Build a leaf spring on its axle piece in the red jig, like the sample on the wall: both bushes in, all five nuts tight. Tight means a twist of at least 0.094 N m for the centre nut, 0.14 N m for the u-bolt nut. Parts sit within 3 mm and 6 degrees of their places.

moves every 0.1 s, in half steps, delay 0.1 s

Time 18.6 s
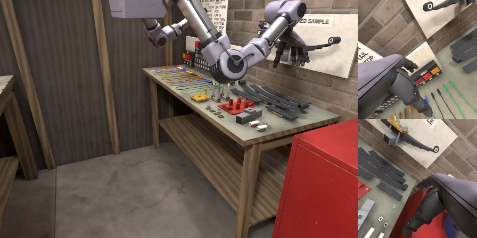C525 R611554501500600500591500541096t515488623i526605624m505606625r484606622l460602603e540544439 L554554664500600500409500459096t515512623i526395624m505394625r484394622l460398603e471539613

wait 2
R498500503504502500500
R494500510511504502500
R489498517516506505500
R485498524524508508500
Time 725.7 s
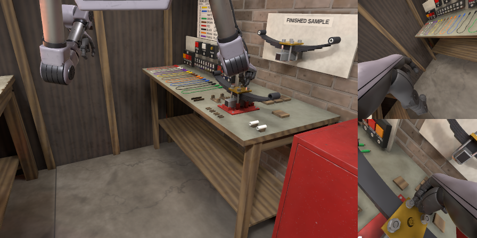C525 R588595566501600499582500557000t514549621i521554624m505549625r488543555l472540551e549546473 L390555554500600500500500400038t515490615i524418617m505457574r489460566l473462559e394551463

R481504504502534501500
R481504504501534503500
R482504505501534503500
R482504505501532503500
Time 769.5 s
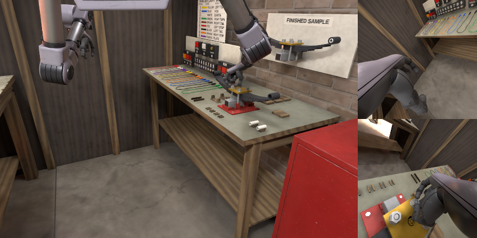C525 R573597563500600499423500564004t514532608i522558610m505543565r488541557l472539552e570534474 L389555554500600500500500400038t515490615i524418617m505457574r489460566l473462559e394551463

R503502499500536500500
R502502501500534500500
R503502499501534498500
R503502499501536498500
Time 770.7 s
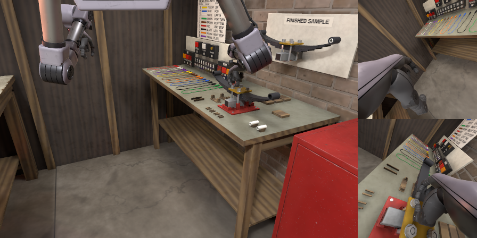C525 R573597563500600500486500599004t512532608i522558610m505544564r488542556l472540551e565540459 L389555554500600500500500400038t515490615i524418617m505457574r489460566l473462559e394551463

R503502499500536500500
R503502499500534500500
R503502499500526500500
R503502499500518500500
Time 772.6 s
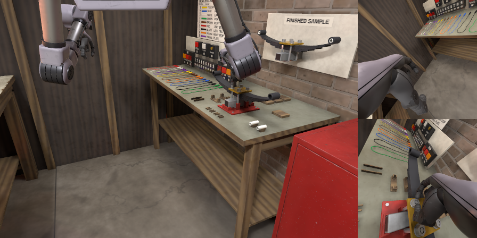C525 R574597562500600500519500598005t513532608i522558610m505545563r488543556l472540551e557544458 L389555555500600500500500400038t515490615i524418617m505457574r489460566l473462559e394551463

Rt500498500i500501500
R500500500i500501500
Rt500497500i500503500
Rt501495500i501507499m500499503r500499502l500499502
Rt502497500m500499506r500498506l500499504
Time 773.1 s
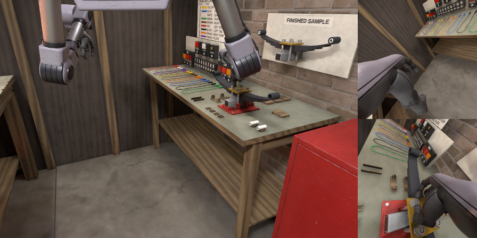C525 R574597562500600500519500598008t512530608i522560610m505545563r488543556l472540551e557544458 L389555554500600500500500400038t515490615i524418617m505457574r489460566l473462559e394551463

Ri500503499r500497507l500499504
Rt502500500m500500506r500498506l500499505
Ri500499500m500500505r500499504l500499504
Rm500499505r500500503l500499504
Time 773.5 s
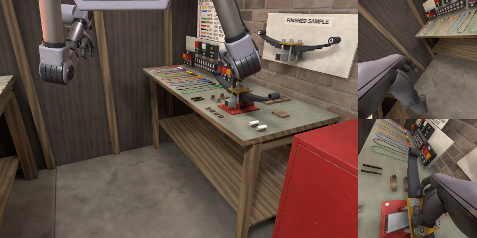C525 R574597562500600500519500598013t515527608i523566609m505544570r489540563l473538556e557544458 L389555554500600500500500400038t515490615i524418617m505457574r489460566l473462559e394551463

hold
Rt500501500
R500498500m500500501
R508480498500494500500
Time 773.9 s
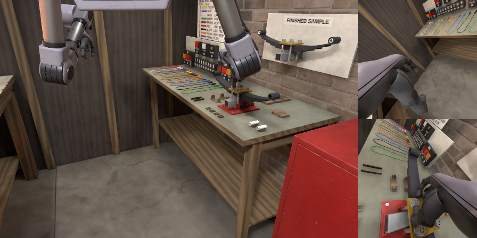C525 R574597562500600500519500598012t515527608i523565609m505543574r489540566l473538559e557544458 L389555554500600500500500400038t515490615i524418617m505457574r489460566l473462559e394551463

R517460496500484500500
R537460490500460500500
R556476483500436500500
R572486476500424500500
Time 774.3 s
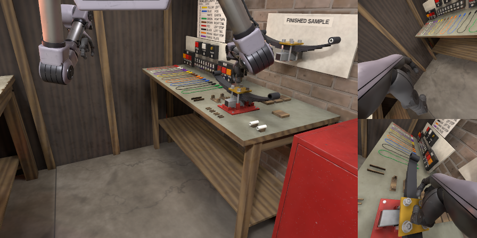C525 R580590560500600500493500600012t515528608i523565609m505543574r489540566l473538559e572535456 L389555554500600500500500400038t515490615i524418617m505457574r489460566l473462559e394551463

R574486476500424500500
R554500482501444503500
R527516491501468503500
R506522494
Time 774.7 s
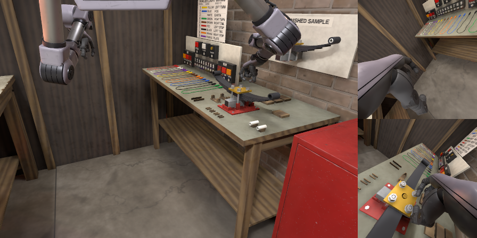C525 R591590557500600500455500589012t515528608i523565609m505543574r489540566l473538559e585524459 L389555555500600500500500400038t515490615i524418617m505457574r489460566l473462559e394551463

R502512497500496500500
hold
R503502499
hold
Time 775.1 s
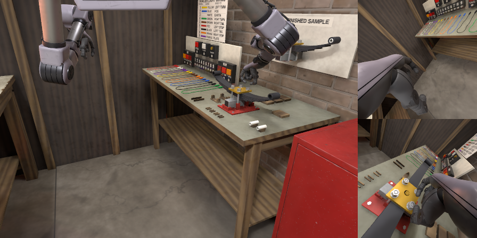C525 R592592556500600500453500588012t515528608i523565609m505543574r489540566l473538559e584524460 L389555554500600500500500400038t515490615i524418617m505457574r489460566l473462559e394551463

hold
hold
R502510501500480500500
R502518501500462500500
R501524503500466500500
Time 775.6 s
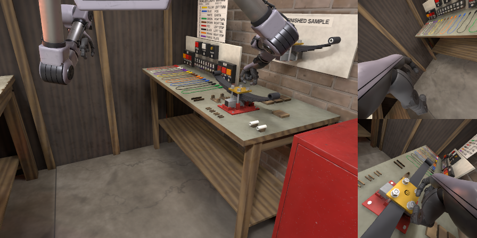C525 R592593556500600500449500586012t515528608i523565609m505543574r489540566l473538559e584525461 L389555554500600500500500400038t515490615i524418617m505457574r489460566l473462559e394551463

R500526500499484502500t500501500i500499500
R500520500499494502500t500504500i499495500
hold
Rt500504500i499495500
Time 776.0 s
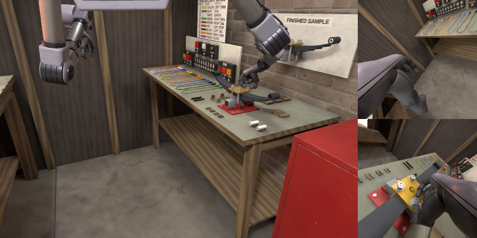C525 R592598556499600500436500577009t515530608i522562610m505543574r489540566l473538559e581527468 L389555554500600500500500400038t515490615i524418617m505457574r489460566l473462559e394551463

Rt500498500i499495500
Ri499495500
Rt501503498i500497498
Rt501512495i499491494m500500497r500500498l500500498
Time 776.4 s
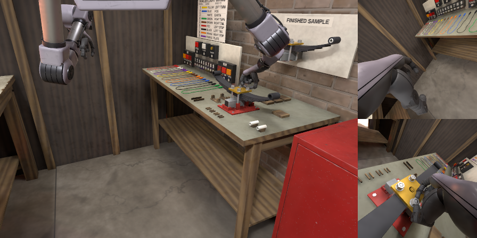C525 R592598556499600500436500577007t515529609i522558610m505543574r489540566l473538559e581527468 L389555555500600500500500400038t515490615i524418617m505457574r489460566l473462559e394551463

R501500498t502518492i499486490r500500497
Rm500500497l500500497
Rt503518492i499483489m500500497r500500497
Rm500500497r500500497l500500498
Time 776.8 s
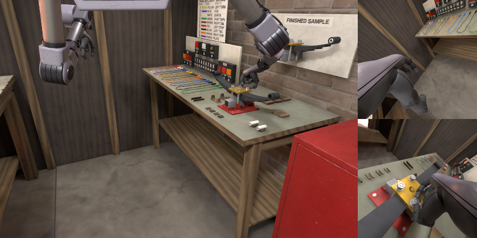C525 R592598556500600500436500577004t515532608i522558609m505543571r489540563l473538557e581527468 L389555554500600500500500400038t515490615i524418617m505457574r489460566l473462559e394551463

Rt503518492i499482489m500500497l500500498
Rt503519491i499482488m500500497r500500497l500500498
Ri498481487m500500497l500501498
R500502500500502500500t503520490m500500497r500501497l500501498
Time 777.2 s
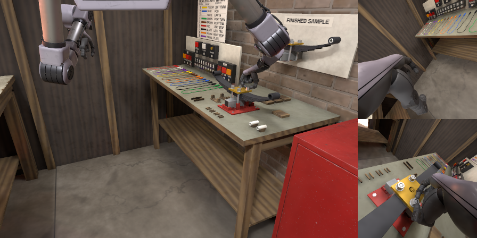C525 R592597556500600500436500577004t515532608i522558610m505544567r489540560l473538554e581527468 L389555554500600500500500400038t515490615i524418617m505457574r489460566l473462559e394551463

R500502500500514500500m500500497l500501498
R501502498500526500500
R501502498500532500500m500501498r500501499l500501498
R503502499500536500500
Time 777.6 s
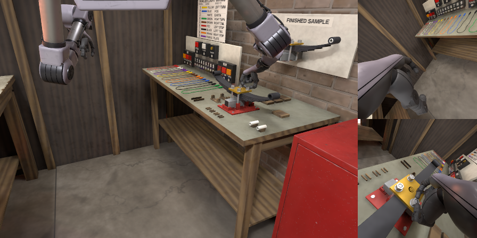C525 R592597556500600500446500584004t514532608i522558610m505544564r488541557l473539552e581527463 L389555555500600500500500400038t515490615i524418617m505457574r489460566l473462559e394551463

R503502499500536500500
R503502499500534500500t504520490r500501499l500501500
R503502499501534498500
R501502498501534498500
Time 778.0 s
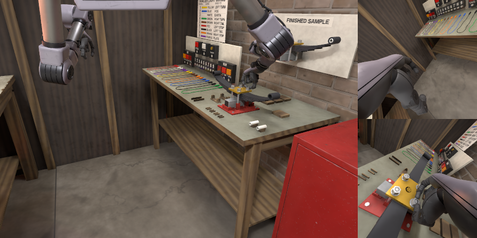C525 R592597556500600500468500595005t514532608i522558610m505545563r488542556l472540551e580528458 L389555554500600500500500400038t515490615i524418617m505457574r489460566l473462559e394551463

R501502498500534500500
R500502500500536500500
R502502501500536500500
R503500499500534500500
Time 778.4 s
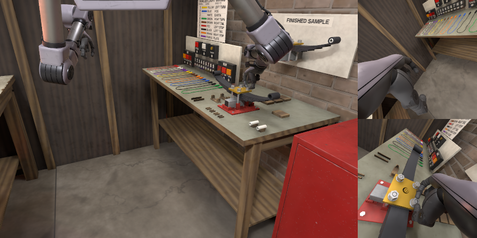C525 R592597556500600500489500599005t514532608i522558610m505545563r488543556l472540551e578530455 L389555554500600500500500400038t515490615i524418617m505457574r489460566l473462559e394551463

R503500499500534500500
R501500498500534500500
R500500500501534498500
R502500501501536498500
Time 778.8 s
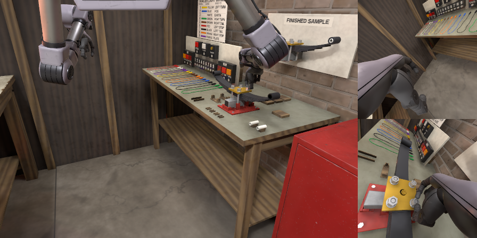C525 R592597555500600500513500599004t514532608i522558610m505545563r488543556l472540551e574534453 L389555554500600500500500400038t515490615i524418617m505457574r489460566l473462559e394551463

R502502501500536500500
R503500499500534500500
R503500499500534500500
R503500499500534500500
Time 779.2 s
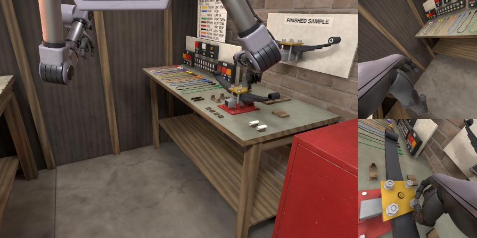C525 R593597555500600500537500593004t513532608i522558610m505545563r488543556l472540551e569537453 L389555554500600500500500400038t515490615i524418617m505457574r489460566l473462559e394551463

R503500499500534500500t507520489i499481486
R501502498500536500500
R501502498500536500500
R500502500498534499500
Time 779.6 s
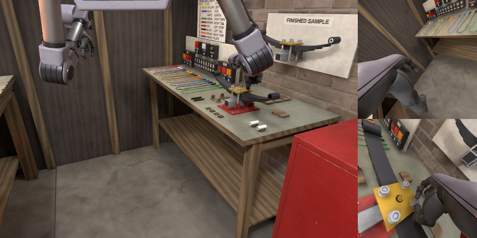C525 R593597555500600500558500581005t513532608i522558610m505545563r488543556l472540551e564541454 L389555554500600500500500400038t515490615i524418617m505457574r489460566l473462559e394551463

R500502500498534499500
R500502500500534500500
R500502500500526500500
R500502500500516500500
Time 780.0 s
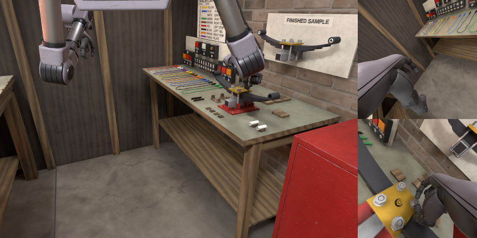C525 R593597555500600500578500563005t512532608i522558610m505545563r488543556l472540551e558544458 L389555554500600500500500400038t515490615i524418617m505457574r489460566l473462559e394551463

R500502500500512500500
R500502500500512500500
R500502500500512500500
R500502500500512500500t509520489
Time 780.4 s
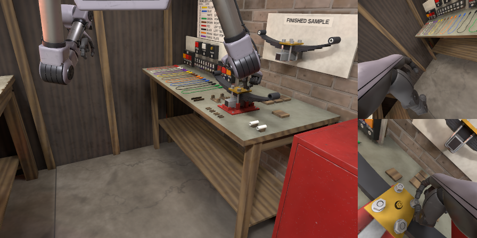C525 R592597555500600501583500556004t512532608i522558610m505545563r488543556l472540551e556545460 L389555554500600500500500400038t515490615i524418617m505457574r489460566l473462559e394551463

R500502500500512500500
R500502500500512500500
R500502500498510499500
R502502501499510502500
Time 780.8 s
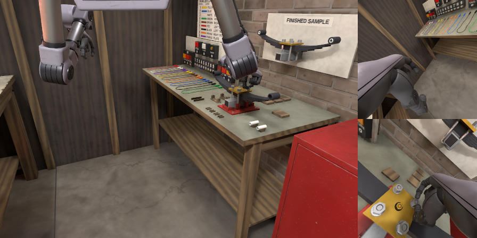C525 R592597554500600501587499549005t513532608i522558610m505545563r488543556l472540551e554545461 L389555554500600500500500400038t515490615i524418617m505457574r489460566l473462559e394551463

R502502501499512502500
R500502500500512500500
R499502502
hold
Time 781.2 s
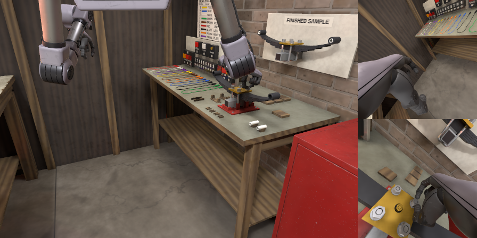C525 R593597554500600500591500542005t513532608i522557610m505545563r488543556l472540551e553546463 L389555554500600500500500400038t515490615i524418617m505457574r489460566l473462559e394551463

hold
R500500500
hold
Rt509521488i499481486
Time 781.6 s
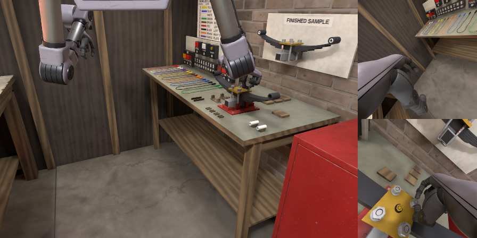C525 R593597554500600500591500542005t513532608i522557610m505545563r488543556l472540551e553546463 L389555554500600500500500400038t515490615i524418617m505457574r489460566l473462559e394551463

hold
Rt506513494i499488492
Rt501502499i500498499
Rt499500500i500501500
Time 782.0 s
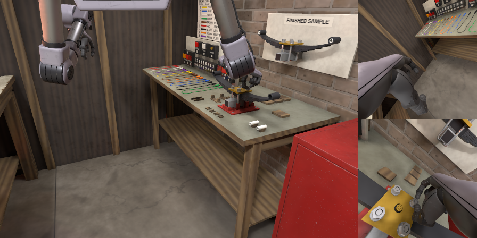C525 R593597554500600500591500542005t514531609i522557610m505545563r488543556l472540551e553546463 L389555554500600500500500400038t515490615i524418617m505457574r489460566l473462559e394551463

Rt499499500
Rt499499500i500501500
Rt500498500i500501500
Rt500495500i500505500
Rt502494500i501507500m500499504r500498504l500498503
Rt502497500m500498507r500499505l501498505
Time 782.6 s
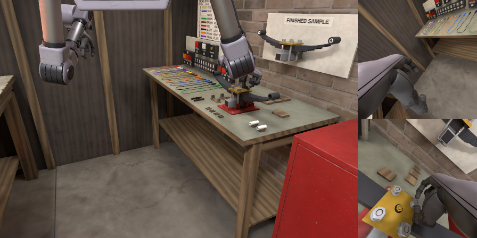C525 R593597554500600500591500542011t513527609i522561610m505545563r488543556l472540551e553546463 L389555554500600500500500400038t515490615i524418617m505457574r489460566l473462559e394551463

Rt502501500i500503500m500498508r500499505l501498506
Rm500500506r500499506l500499505
Rt501502500m500501504r500499505
Rm500501503r500499504l500500502
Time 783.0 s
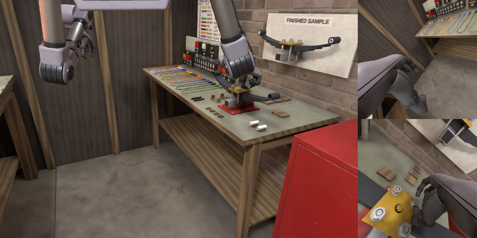C525 R593597554500600500591500542013t515527609i523566610m505543572r489541563l473538558e553546463 L389555554500600500500500400038t515490615i524418617m505457574r489460566l473462559e394551463

hold
hold
R499500502500476500500
R498502503500452500500
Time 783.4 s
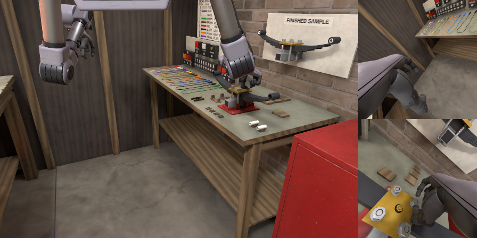C525 R592597555500600500588500547012t515527609i523566610m505543574r489540566l473538559e554545462 L389555555500600500500500400038t515490615i524418617m505457574r489460566l473462559e394551463

R499502502500432500500
R499502502500424500500
R499498502500420500500
R501498503502420501500
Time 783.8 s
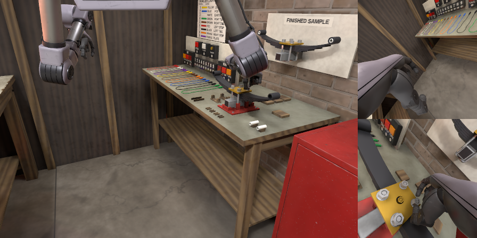C525 R592598555501600499554500584012t515527609i523566610m505543574r489540566l473538559e564541454 L389555554500600500500500400038t515490615i524418617m505457574r489460566l473462559e394551463

R501498503502420501500
R499498502501418503500
R499498502499420502500
R501496503502420501500
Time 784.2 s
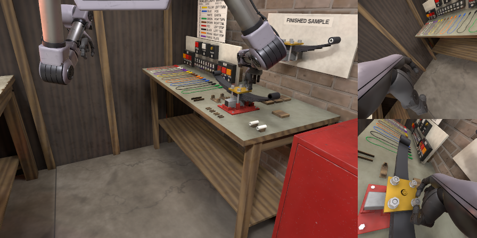C525 R592598555501600499500501600012t515527609i523566610m505543574r489540566l473538559e576532454 L389555554500600500500500400038t515490615i524418617m505457574r489460566l473462559e394551463

R501496503502420501500
R502496504501418503500
R500498504499420502500
R497498505499422502500
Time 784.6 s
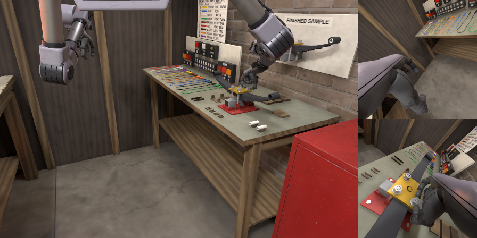C525 R592597556501600500446500584012t515527609i523566610m505543574r489540566l473538559e581527464 L389555554500600500500500400038t515490615i524418617m505457574r489460566l473462559e394551463

R496500502501434503500
R497500501501448503500
R498500499500470500500
R499500502
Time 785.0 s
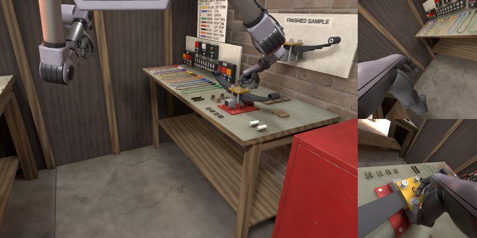C525 R592597556500600501419499559012t515527609i523566610m505543574r489540566l473538559e579526475 L389555555500600500500500400038t515490615i524418617m505457574r489460566l473462559e394551463

hold
R500502500
hold
hold
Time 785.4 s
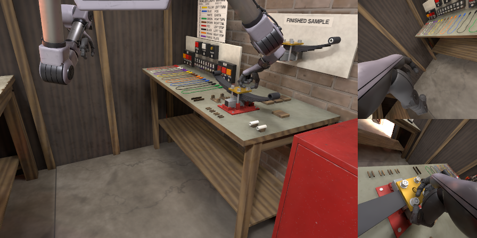C525 R592598556500600500419500558012t515527609i523566610m505543574r489540566l473538559e579527475 L389555554500600500500500400038t515490615i524418617m505457574r489460566l473462559e394551463

hold
R497498501499478502500
R496496500499462502500t500501500i500498500
R495494504500470500500t500504500i499494500
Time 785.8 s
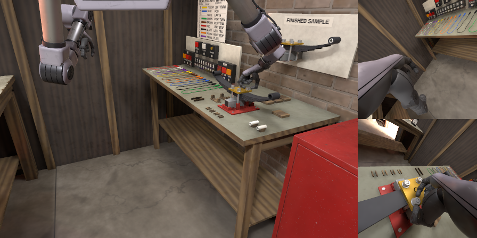C525 R591597556499600500412499547012t515527609i523565610m505543574r489540566l473538559e577526480 L389555554500600500500500400038t515490615i524418617m505457574r489460566l473462559e394551463

R498498499498488499500
Rt500504500i499494500
Rt500498499i499494499
Ri499494499
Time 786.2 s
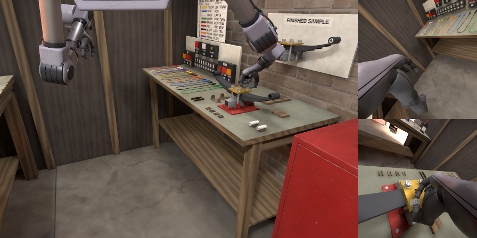C525 R591597556500600500409500542006t515530609i522559610m505543574r489540566l473538559e577526482 L389555554500600500500500400038t515490615i524418617m505457574r489460566l473462559e394551463

Rt501503498i500496497
Rt501512496i499490493m500500497r500500498l500500498
Rt503519492i499484488r500500497
Rt502516493i499485490m500500497l500500497
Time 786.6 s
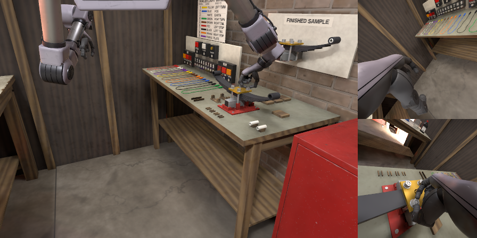C525 R591597556500600499409500542005t515531608i522557610m505544572r489540564l473538558e576526482 L389555554500600500500500400038t515490615i524418617m505457574r489460566l473462559e394551463

Rt503518492i499482488m500500497r500500497
Rm500500497r500500497l500500498
Rm500500497l500500498
Rt503520490i498480486m500500497r500500497l500500498
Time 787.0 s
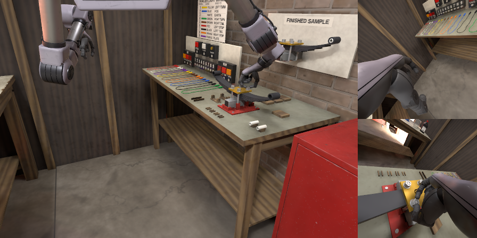C525 R591597556500600499409500542004t515531608i522557610m505544569r489540561l473538556e577526482 L389555554500600500500500400038t515490615i524418617m505457574r489460566l473462559e394551463

Rm500500497l500501498
R502502501500502500500m500500497r500501497l500501498
R502502501500514500500m500500497l500501498
R502502501500526500500
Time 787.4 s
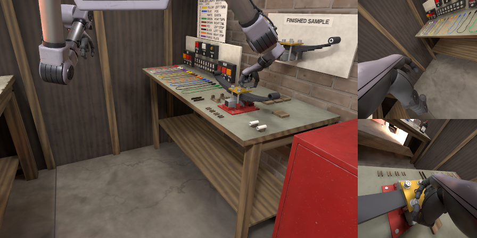C525 R591597556500600499410500543004t515531608i522557610m505544565r488541558l473539553e577526482 L389555554500600500500500400038t515490615i524418617m505457574r489460566l473462559e394551463

R502504501500532500500m500501498r500501499l500501498
R502504501500534500500
R503504502502536501500
R503502502502536501500r500501499l500501500
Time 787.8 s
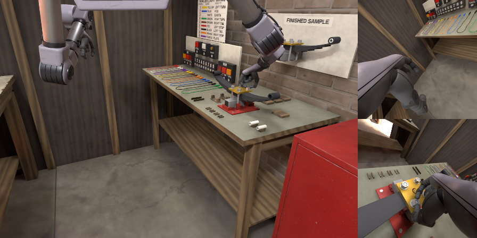C525 R591597556499600499424500565005t514531608i522557610m505545563r488542556l472540551e580527473 L389555554500600500500500400038t515490615i524418617m505457574r489460566l473462559e394551463

R503502502500536500500
R503502502501534498500
R502502501501534498500
R503502499500536500500
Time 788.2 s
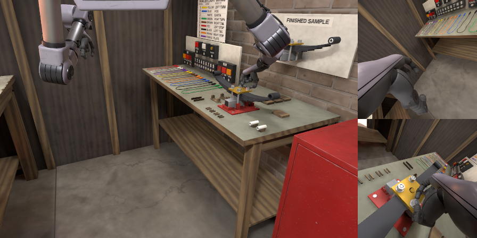C525 R591597556500600500442500581005t513531608i522557610m505545563r488543556l472541551e581527465 L389555554500600500500500400038t515490615i524418617m505457574r489460566l473462559e394551463

R503504499500536500500
R503504499500536500500
R503504499502536501500
R503504499502536501500
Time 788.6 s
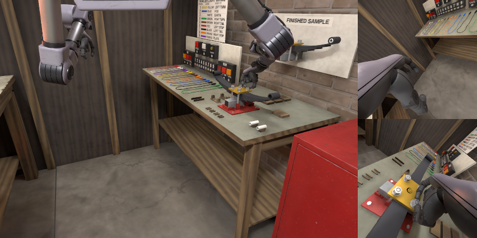C525 R591597556499600500463500593005t512531608i522557610m505545563r488543556l472541551e581528459 L389555554500600500500500400038t515490615i524418617m505457574r489460566l473462559e394551463

R503504499500534500500
R504504500500534500500t508520489
R504504500501528498500
R503504499501518498500
